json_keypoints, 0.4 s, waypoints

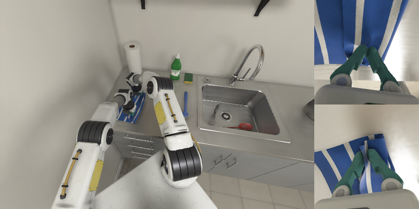R 621 -321 939, 18 -24 -95, -72 -70 4, 2. L 501 -192 940, 5 -8 -100, -83 -56 0, 0. Camera 6 -46 1658, 50 -35 -79, -57 -82 0
{"right": {"points": [599.2, -292.4, 1053.6, 628.8, -313.4, 938.7, 613.4, -328.4, 939.5]}, "left": {"points": [495.1, -182.8, 1059.3, 492.8, -197.4, 939.8, 509.4, -186.3, 939.7]}}

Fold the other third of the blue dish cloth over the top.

{"right": {"points": [599.2, -292.4, 1053.5, 628.3, -314.0, 938.7, 613.9, -327.9, 939.4]}, "left": {"points": [495.0, -182.8, 1059.3, 492.7, -197.4, 939.8, 509.3, -186.3, 939.8]}}
